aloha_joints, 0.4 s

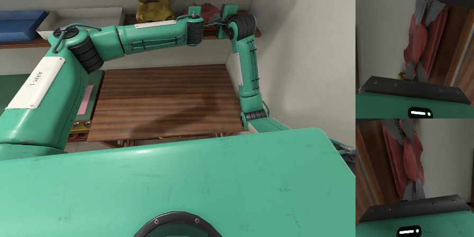R joints 38 20 -12 105 18 -61 -76, 777 -263 1173, 96 14 -23, 24 -1 97, 7. L joints 89 2 -93 78 13 -64 -1, 779 -158 1173, 95 -21 -23, -24 1 -97, 7. Torso joints 695. Base. Camera 119 -8 1465, 44 -5 -90, -11 -99 0
[1.550, 0.029, -1.622, 1.363, 0.222, -1.116, -0.014, 0.06, 0.666, 0.356, -0.205, 1.824, 0.313, -1.057, -1.321, 0.06, 0.695, 0.000, 0.000, 0.000]

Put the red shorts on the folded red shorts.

[1.560, 0.029, -1.606, 1.361, 0.273, -1.118, -0.040, 0.31, 0.690, 0.361, -0.209, 1.823, 0.329, -1.106, -1.317, 0.31, 0.695, 0.000, 0.000, 0.000]
